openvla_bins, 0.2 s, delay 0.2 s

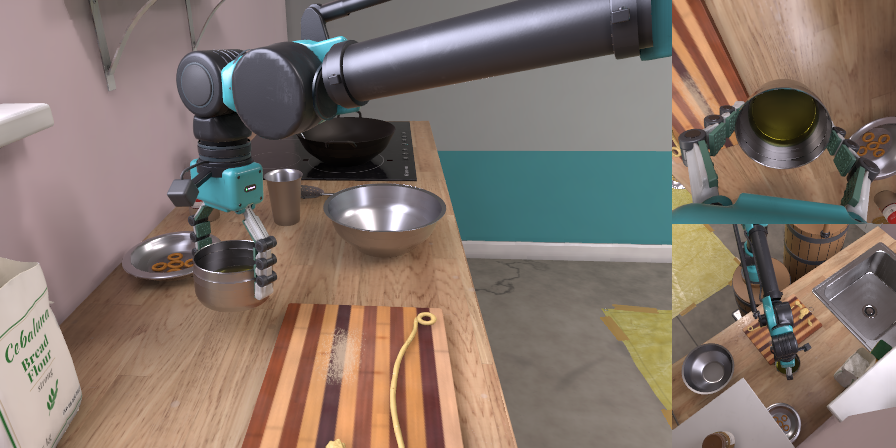R -138 73 671, -2 93 37, -79 -24 57, 103. Camera 439, -3 -90 -43

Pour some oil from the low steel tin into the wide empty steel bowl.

150 104 147 115 136 146 202
